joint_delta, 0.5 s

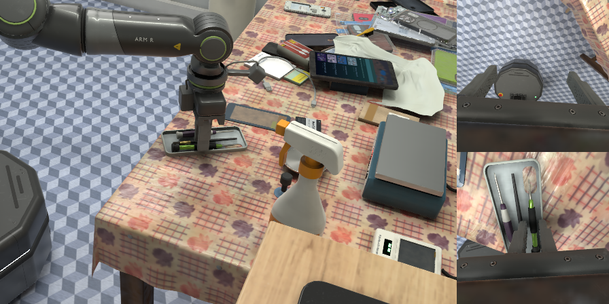R joints 23 45 57 42 -88 -6, 503 -573 23, 0 0 -100, -20 -98 0, 18. L joints 67 -23 53 -2 -116 33, 592 -100 242, 0 0 -100, 0 -100 0, 110. Torso joints 725. Camera 156 -1278 623, 39 68 -62, 90 -43 10

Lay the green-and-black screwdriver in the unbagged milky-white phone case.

R500557604552406553555
